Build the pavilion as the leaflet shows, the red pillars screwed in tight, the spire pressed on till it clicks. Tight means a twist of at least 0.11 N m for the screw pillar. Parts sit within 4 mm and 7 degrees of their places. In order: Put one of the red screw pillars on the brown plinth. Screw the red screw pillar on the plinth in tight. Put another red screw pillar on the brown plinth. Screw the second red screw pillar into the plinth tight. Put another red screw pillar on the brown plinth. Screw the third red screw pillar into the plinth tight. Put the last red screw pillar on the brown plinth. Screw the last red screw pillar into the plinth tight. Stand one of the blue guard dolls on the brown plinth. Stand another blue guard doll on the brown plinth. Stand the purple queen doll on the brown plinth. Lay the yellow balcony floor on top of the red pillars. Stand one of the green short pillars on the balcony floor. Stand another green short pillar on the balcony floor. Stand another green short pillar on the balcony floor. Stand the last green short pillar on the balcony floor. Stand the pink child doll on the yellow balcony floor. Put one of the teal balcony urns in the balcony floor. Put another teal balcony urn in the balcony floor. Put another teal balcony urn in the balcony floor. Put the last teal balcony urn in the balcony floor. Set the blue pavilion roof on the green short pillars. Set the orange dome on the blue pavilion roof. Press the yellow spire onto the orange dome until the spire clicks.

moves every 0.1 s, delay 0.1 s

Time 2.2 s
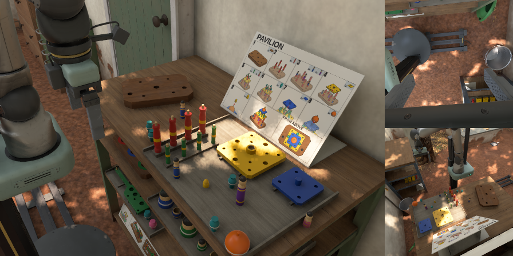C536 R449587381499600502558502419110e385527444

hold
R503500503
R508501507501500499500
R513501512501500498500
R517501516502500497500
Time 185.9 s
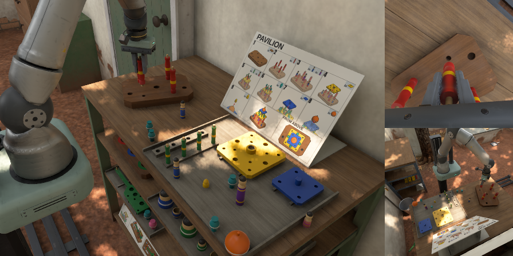C536 R450633526502600500403502525021e440522453

R501512499e514508501
R501513499
R500513500e510508503
R500512500
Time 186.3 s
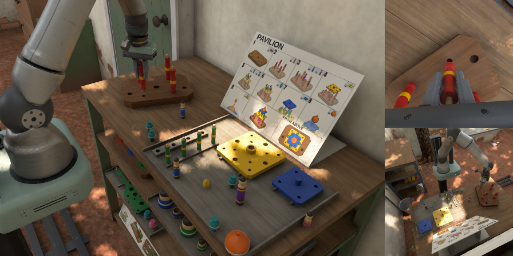C536 R451639526502600499403502525021e445525454

R500509500
hold
hold
hold
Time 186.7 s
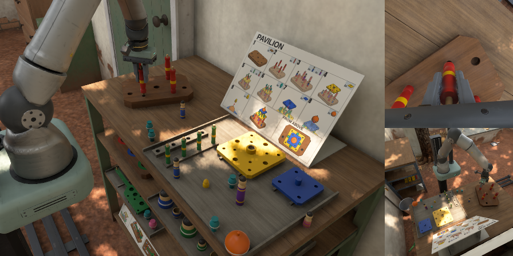C536 R451642526502600500403502525021e448527455

R500501500
hold
R500502500
R500502500
R500503500
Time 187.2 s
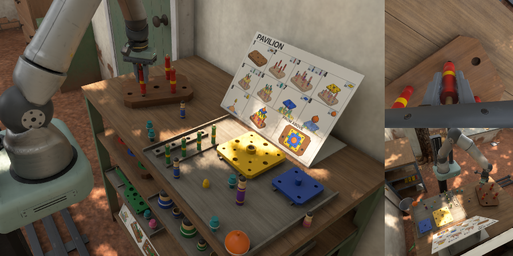C536 R451643526502600499403502525021e448527455

hold
R500502500
hold
hold
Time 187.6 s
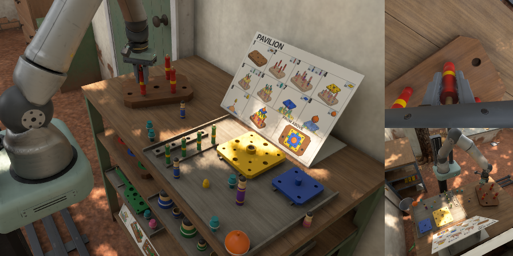C536 R451644526502600499403502525021e448528456

hold
R500500501500506500500
R500500501500514500500
R499500501500522500500
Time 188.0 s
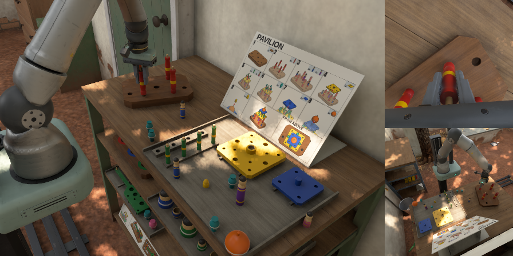C536 R451644526502600500405502531021e448528456

R499501501500529500500
R499501501500536500500
R500501501500542500500
R500501501500545500500
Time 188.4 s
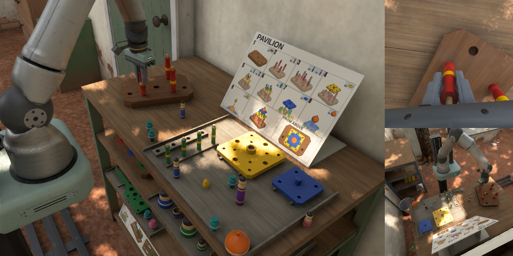C536 R451644526501600499430502572021e444526458

R500501501500546500500
R500501501500546500500
R500501501500545500500
R500501501500545500500e484498508
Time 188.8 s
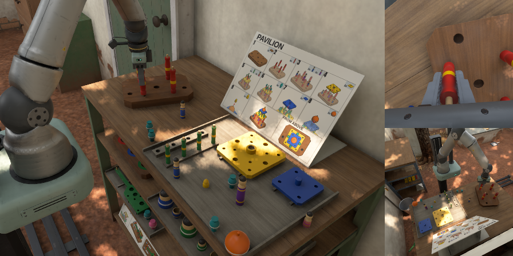C536 R450644527500600498493502600021e438525460

R500501501500545500500
R500501501500546500500
R501501501500546500500
R501501500500545500500
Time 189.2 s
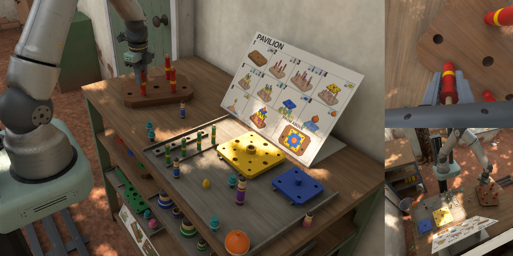C536 R451644527499600498559502581021e431524463

R501501500500545500500
R501501500500545500500
R501501499500545500500
R501501499500546500500
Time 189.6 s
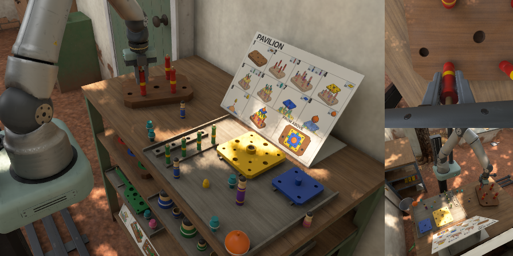C536 R451644527498600499597502526021e426524465

R501501499500546500500
R501501499500545500500
R500501499500545500500e485501507
R500500499500545500500
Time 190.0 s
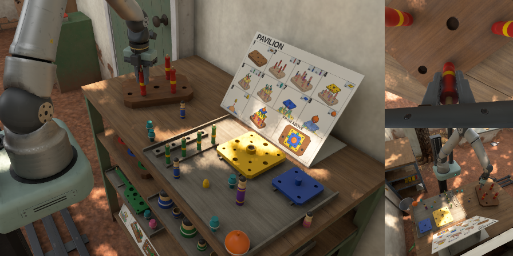C536 R451644527498600501591502458021e421524468

R500500499500545500500
R500500499500546500500
R499500499500546500500
R499500499500545500500
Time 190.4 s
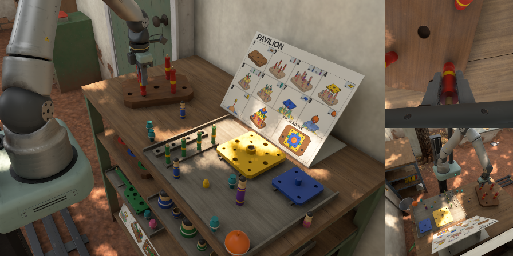C536 R451644527499600502542502409021e415525470

R499500499500545500500
R499500499500545500500
R499500499500545500500
R499500500500545500500e482506508
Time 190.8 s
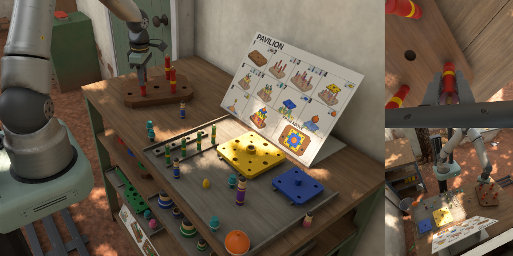C536 R451644526500600502474502403021e409526472

R499500500500545500500
R498500500500545500500
R499500500500546500500
R499500501500545500500
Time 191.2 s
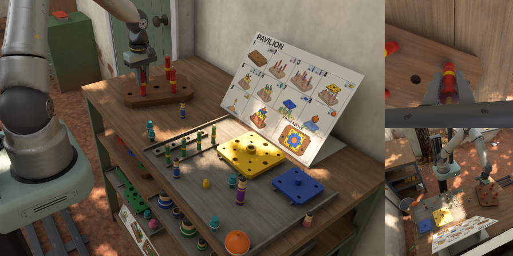C536 R451644526501600501418502442021e402529475

R499500501500545500500
R499500501500545500500
R500500501500544500500
R500500501500539500500
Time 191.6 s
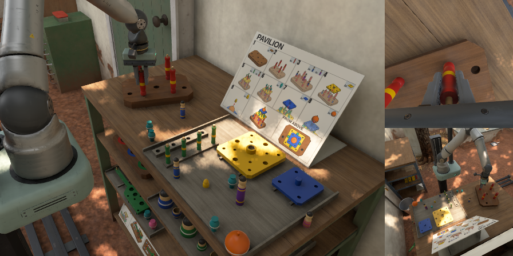C536 R451644526502600500400502507021e396532478

R500500501500533500500
R500501501500524500500
R501501501500517500500
R501501501500509500500
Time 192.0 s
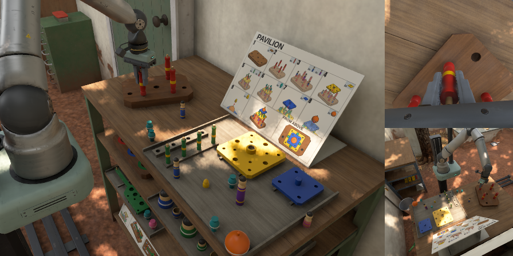C536 R450644526502600499413502550021e391535481

hold
hold
R501501501500499500514
R501501501500499500512
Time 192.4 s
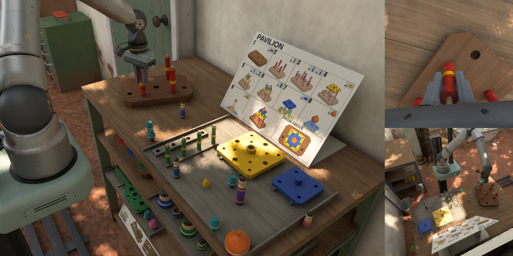C536 R450644526502600499416502555023e390535481

hold
R500500499
R500500499500499500500
R500500500500493500500
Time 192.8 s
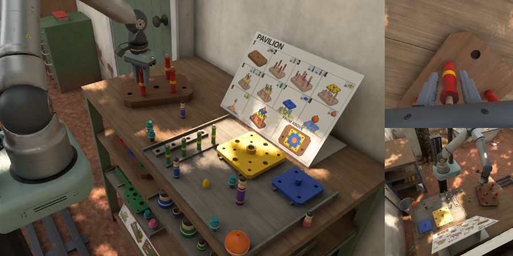C536 R451645526502600499416502554033e390536481

R500500500500486500500
R500499500500478500500e505496497
R500499499500470500500
R500499500500461500500
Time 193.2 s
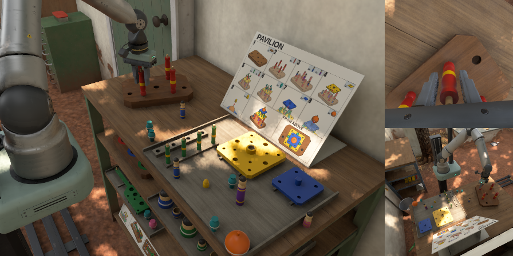C536 R450645526502600500405502530033e392534480

R500500500500455500500
R500500500500453500500
R500500500500452500500
R501499500500452500500
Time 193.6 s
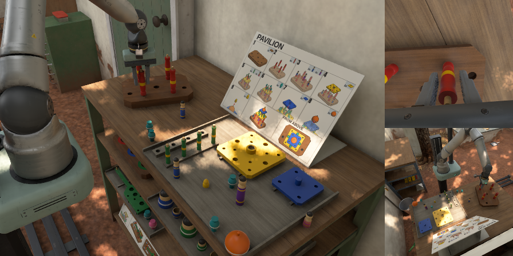C536 R450644526502600501407502464033e398530477

R500499500500452500500
R500500501500453500500
R500500501500452500500
R500500500500452500500e512496495
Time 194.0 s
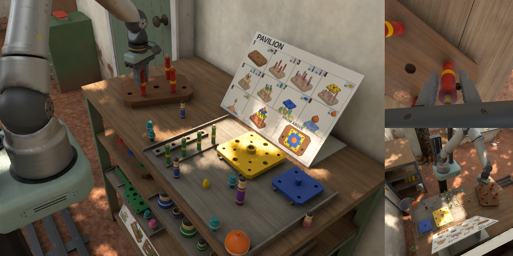C536 R450644527501600502455502411033e405527474

R500500499500453500500
R500500500500452500500
R501500500500452500500
R500501500499452500500
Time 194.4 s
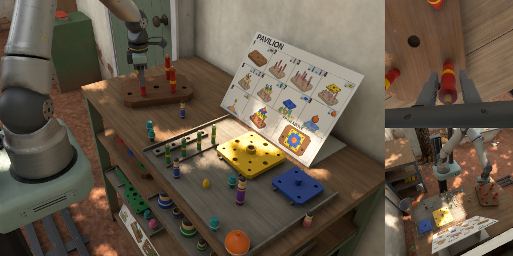C536 R451644526500600502527502404033e411525471

R499501500499452500500
R500500500500453500500
R501499500500453501500
R500499500500452501500
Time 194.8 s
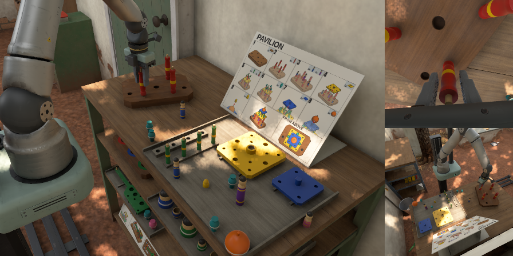C536 R451645526499600501584501446033e418524469

R500500500500452500500
R500500500500452500500
R500500500500452500500
R500500500500453500500e510500495
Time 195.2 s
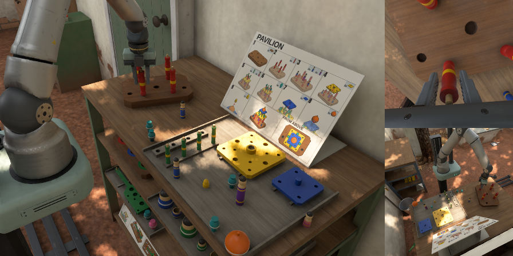C536 R451644526498600500599502517033e425524466

R500500500500453500500
R500500500500452500500
R501500500500452500500
R500500500500452500500
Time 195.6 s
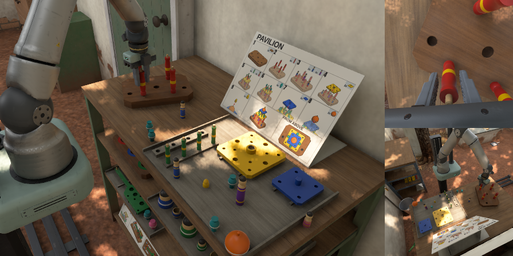C536 R451644526499600498562502578033e430524464

R500500500500452500500
R500500500500452500500
R500500500500453500500
R500500500500453500500e512502495
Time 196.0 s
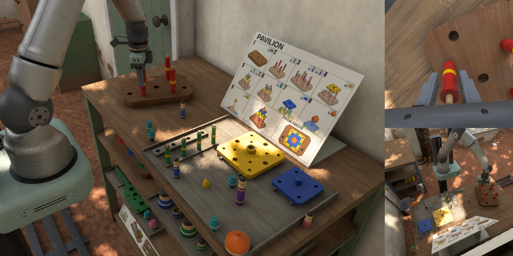C536 R451644527500600498494502600033e436525461

R500500500500452501500
R500500500500452501500
R501500500500453500500
R500500500501459500500
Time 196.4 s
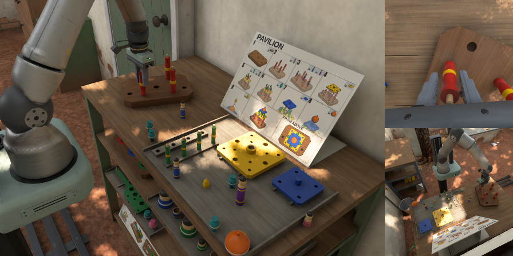C536 R451644527501600498429502570033e443526459

R500500500500466500500
R501500500500475500500
R500500500500483500500
R500500500500491500500
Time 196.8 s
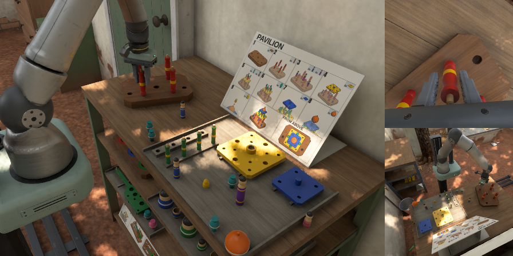C536 R451644527502600499405502530033e448528457

R500500500500497500500
hold
hold
R500500500500500500467
hold
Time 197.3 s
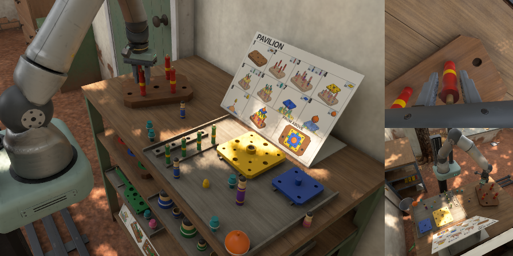C536 R451644527502600499403502525033e449528456

hold
hold
hold
hold
R500500500500507500500
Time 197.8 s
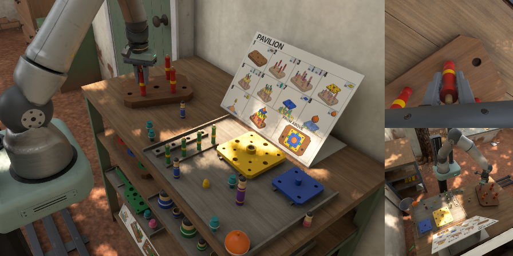C536 R451644527502600499403502525021e449528456

R500500500500514500500
R500500500500521500500
R500500500500528500500
R500500499500537500500e485495506
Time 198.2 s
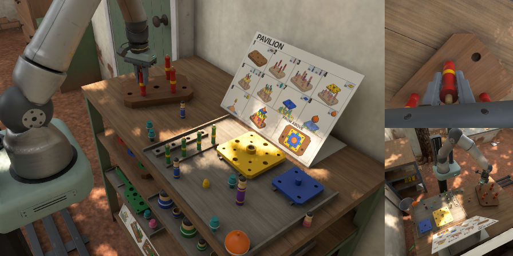C536 R451644527502600499413502548021e447528457

R500501499500543500500
R501501499500544500500
R501501499500545500500
R501501499500545500500
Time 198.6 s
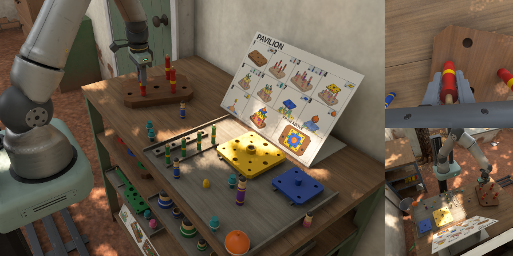C536 R451644527501600499459502591021e441526459

R501501499500545500500
R501501499500546500500
R501502499500546500500
R501502499500545500500
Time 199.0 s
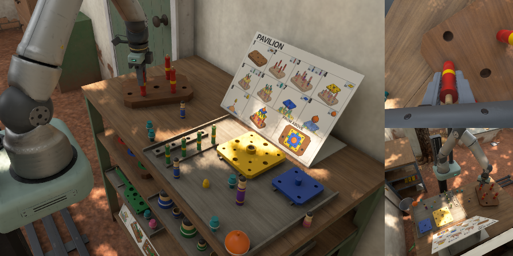C536 R451644527499600499527502596021e435524462

R501502499500545500500
R501502499500546500500
R501502499500546500500e484500508
R500502499500545500500
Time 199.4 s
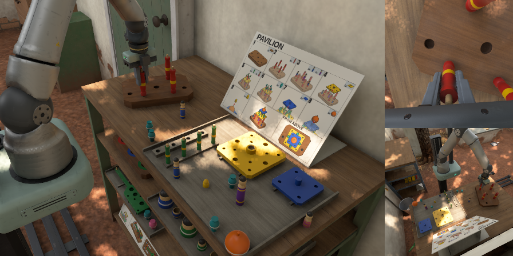C536 R451644527498600499583502556021e429524464

R500502499500545500500
R500502499500545500500
R500502499500545500500
R500501499500546500500
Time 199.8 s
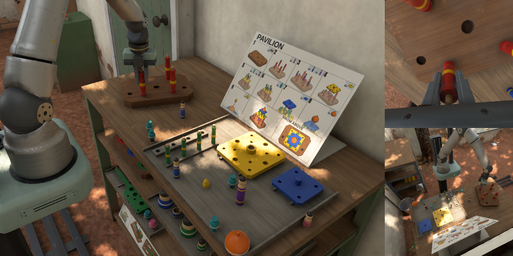C536 R451645526498600500600502491021e423524467

R500501499500545500500
R500501499500545500500
R499501500500545500500
R499501500500545500500
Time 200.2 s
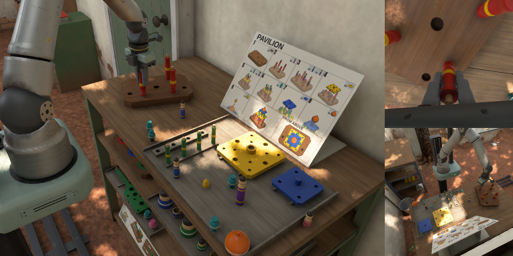C536 R451645526499600501571502429021e418524469

R499501500500546500500
R499501500500546500500
R500501500500545500500e484505508
R500501500500545500500
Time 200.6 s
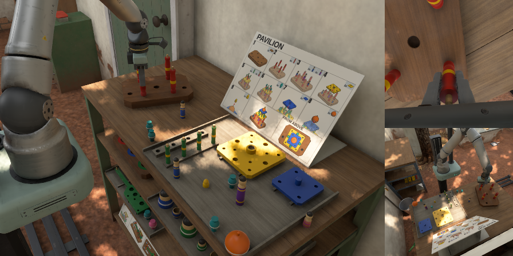C536 R451645526500600502509502400021e412526471

R500501500500545500500
R500501501500545500500
R500501501500545500500
R500501501500546500500
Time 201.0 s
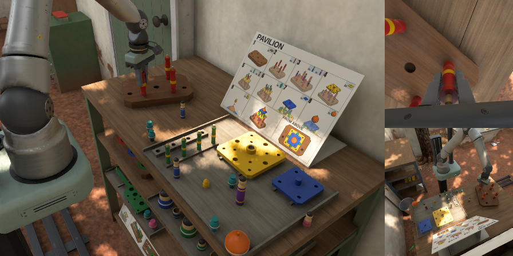C536 R451645527501600501443502418021e405528475

R500501501500546500500
R500501501500545500500
R500501501500545500500
R500501501500545500500e482510509
